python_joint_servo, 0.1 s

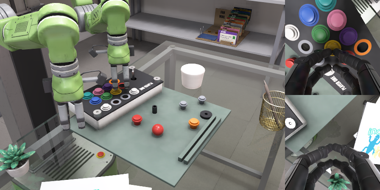R joints 7 -29 93 43 52 -139 89, 462 -248 113, -3 -2 -100, 73 -68 -1, 0, tips 18 -4 147, 18 6 147, -18 6 146, -18 -5 146. L joints -29 -14 53 78 111 159 89, 413 10 80, 0 0 -100, -63 77 0, 0, tips 19 7 147, 18 -9 147, -18 -9 146, -18 8 147. Torso joints 663. Base. Camera 912 -600 551, -47 69 -55, 84 55 -2
right.servo_j([0.116, -0.498, 1.620, 0.746, 0.903, -2.423, 1.555])
right.gripper.move(0.000)
right.move_thumb(0.018, -0.004, 0.147)
right.move_index(0.018, 0.006, 0.147)
right.move_middle(-0.018, 0.006, 0.146)
right.move_ring(-0.018, -0.005, 0.146)
left.servo_j([-0.510, -0.249, 0.920, 1.367, 1.933, 2.771, 1.555])
left.gripper.move(0.000)
left.move_thumb(0.019, 0.007, 0.147)
left.move_index(0.018, -0.009, 0.147)
left.move_middle(-0.018, -0.009, 0.146)
left.move_ring(-0.018, 0.008, 0.147)
torso.move(0.663)
base.move(0.000, 0.000, 0.000)

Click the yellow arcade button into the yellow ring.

right.move_thumb(0.018, 0.006, 0.142)
right.move_index(0.018, -0.008, 0.140)
right.move_middle(-0.018, -0.006, 0.140)
right.move_ring(-0.018, 0.009, 0.140)
left.move_thumb(0.019, 0.004, 0.147)
left.move_index(0.018, -0.003, 0.146)
left.move_middle(-0.018, -0.004, 0.146)
left.move_ring(-0.018, 0.004, 0.147)
